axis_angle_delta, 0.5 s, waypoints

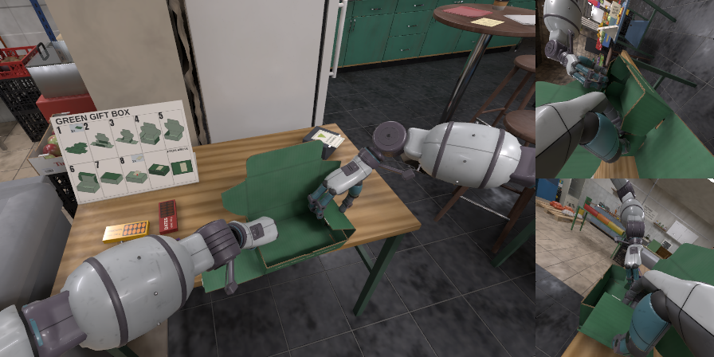R 708 -115 880, 0 17 -98, -5 98 17, 61, tips 21 18 153, 30 99 155, 6 100 155. L 719 118 835, 60 5 -80, -14 99 -4, 0, tips 19 -49 152, 31 -65 155, 5 -66 153. Base. Camera 243 205 1505, 71 -20 -68, -28 -96 -1

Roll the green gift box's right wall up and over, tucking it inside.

right position: -0.1 0.3 -0.4; rotation: 0.99 0.15 0.01 9.9; gripper: 2.3; thumb: 0.3 3.1 -0.5; index: 0.0 -0.6 0.0; middle: 0.0 -0.8 -0.1
left position: 0.0 -0.1 -0.8; rotation: 0.01 0.97 -0.23 1.0; thumb: 0.6 -3.6 -1.7; index: -0.3 2.6 -1.3; middle: 0.2 1.1 -0.5
